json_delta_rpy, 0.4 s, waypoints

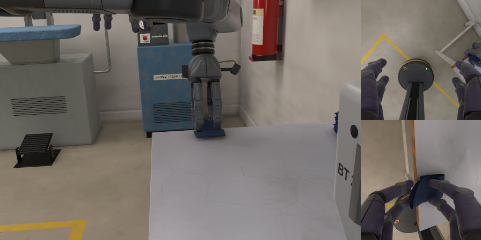R 521 -384 12, -23 -22 -95, -67 -67 32, 33, tips 22 -25 176, 22 28 176, -22 26 176, -22 -25 176. L 531 -67 253, 0 0 -100, 0 -100 0, 151, tips 22 88 176, 22 -88 176, -22 -88 176, -22 88 176. Camera -180 -934 330, 70 64 -32, 66 -75 -4

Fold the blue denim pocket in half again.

{"right": {"position": {"x": -1.7, "y": -2.7, "z": 8.2}, "rotation": {"roll": 14.8, "pitch": -7.4, "yaw": -1.8}, "grip": 0.08, "thumb": {"thumb_x": 0.0, "thumb_y": 9.8, "thumb_z": -2.5}, "index": {"index_x": 0.0, "index_y": -14.2, "index_z": -4.2}, "middle": {"middle_x": 0.0, "middle_y": -14.3, "middle_z": -4.2}, "ring": {"ring_x": 0.0, "ring_y": 12.6, "ring_z": -3.4}}, "left": {"position": {"x": 0.0, "y": -0.1, "z": 0.0}, "rotation": {"roll": 0.0, "pitch": -0.1, "yaw": 0.0}}}
